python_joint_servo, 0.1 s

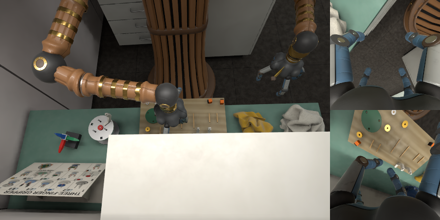R joints 30 76 -100 109 74 -86 5, 579 -18 197, 0 0 -100, 24 97 -1, 24, tips 0 -22 178, 146 0 157, 0 22 179, -146 0 157. L joints -59 -55 67 130 50 -97 104, 340 500 109, 0 0 -100, -1 -100 0, 150, tips 0 85 179, 85 0 179, 0 -84 179, -84 0 179. Torso joints 498. Base. Camera 861 50 1125, -33 -10 -94, -1 99 -10
right.servo_j([0.515, 1.330, -1.737, 1.909, 1.290, -1.501, 0.093])
right.gripper.move(0.024)
right.move_thumb(0.000, -0.022, 0.178)
right.move_index(0.146, 0.000, 0.157)
right.move_middle(0.000, 0.022, 0.179)
right.move_ring(-0.146, 0.000, 0.157)
left.servo_j([-1.031, -0.965, 1.171, 2.275, 0.866, -1.693, 1.808])
left.gripper.move(0.150)
left.move_thumb(0.000, 0.085, 0.179)
left.move_index(0.085, 0.000, 0.179)
left.move_middle(0.000, -0.084, 0.179)
left.move_ring(-0.084, 0.000, 0.179)
torso.move(0.498)
base.move(0.000, 0.000, 0.000)

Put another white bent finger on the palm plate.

right.servo_j([0.409, 1.307, -1.750, 1.817, 1.266, -1.462, 0.021])
right.gripper.move(0.025)
right.move_index(0.146, 0.000, 0.158)
right.move_middle(0.000, 0.023, 0.179)
left.servo_j([-1.030, -0.964, 1.171, 2.274, 0.867, -1.692, 1.808])
left.move_index(0.084, 0.000, 0.179)
left.move_middle(0.000, -0.085, 0.179)
left.move_ring(-0.085, 0.000, 0.179)
